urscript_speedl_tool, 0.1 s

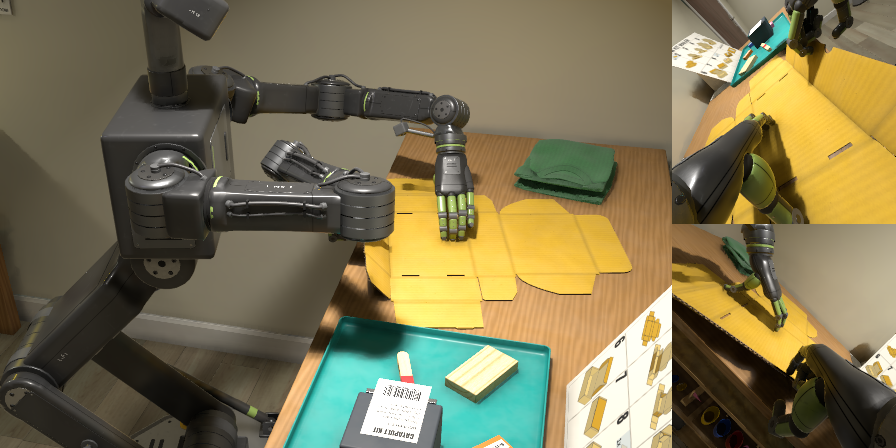R 30 857 1404, 17 98 -1, 98 -17 -1, 25, tips 17 19 106, 16 74 107, 6 44 74, -10 40 66, -21 39 60. L 206 892 1532, 1 100 1, 3 -1 100, 96, tips 15 37 106, 21 -129 107, 4 -131 108, -12 -131 104, -31 -125 84. Base. Camera 1732, -1 50 86, 100 2 0

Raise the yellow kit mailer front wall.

speedl(in_tool([-0.015, 0.032, -0.034, 0.12, 0.01, 0.00]), a=5) # right
rq_move(190) # right
set_thumb([0.000, 0.000, 0.000]) # right
set_index([0.000, 0.000, 0.000]) # right
set_middle([0.000, 0.000, 0.000]) # right
set_ring([0.000, 0.000, 0.000]) # right
set_little([0.000, 0.000, 0.000]) # right
speedl(in_tool([0.000, 0.000, 0.000, 0.00, 0.00, 0.00]), a=5) # left
rq_move(0) # left
set_thumb([0.000, 0.000, 0.000]) # left
set_index([0.000, 0.000, 0.000]) # left
set_middle([0.000, 0.000, 0.000]) # left
set_ring([0.000, 0.000, 0.000]) # left
set_little([0.000, 0.000, 0.000]) # left
set_base([0.000, 0.000, 0.00])
